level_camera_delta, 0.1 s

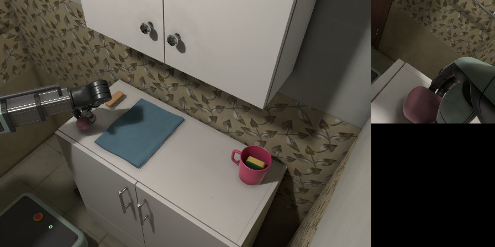R -382 1052 925, 0 100 0, -84 0 55, 50, tips 15 14 124, 24 78 125, 7 78 125, -10 40 61. Camera 1098, 2 76 65, 100 -2 0

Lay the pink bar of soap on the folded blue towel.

R500483500500500500485t501518497i499491499m500491498r500501497
